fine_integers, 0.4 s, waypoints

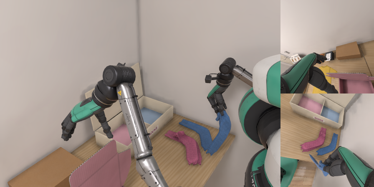R 118 -544 228, -32 38 -87, 57 -66 -50, 0, tips 13 38 125, 21 51 126, 3 50 125, -13 47 122, -28 49 109. L 548 -95 430, 0 0 -100, -100 0 0, 96, tips 15 12 123, 21 -106 124, 4 -106 125, -13 -107 122, -28 -104 102. Base. Camera 300 486 913, 14 -85 -50, -99 -15 -3
11760,-54405,22770,-24756,-9209,2411,0,1331,3816,12527,2098,5058,12559,318,5025,12545,-1265,4664,12179,-2797,4868,10941,54803,-9536,42992,22208,-22206,-37,9600,1505,1198,12309,2110,-10566,12423,397,-10620,12530,-1254,-10689,12155,-2815,-10439,10221,0,0,0

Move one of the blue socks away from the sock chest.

10983,-55512,22537,-24755,-9209,2409,0,1675,6011,11676,2031,3842,12099,394,4564,12324,-1264,4738,12178,-2788,4945,10940,54814,-9543,42987,22207,-22207,-36,9600,1505,1198,12309,2110,-10566,12423,397,-10620,12530,-1254,-10689,12155,-2815,-10439,10221,5,14,2
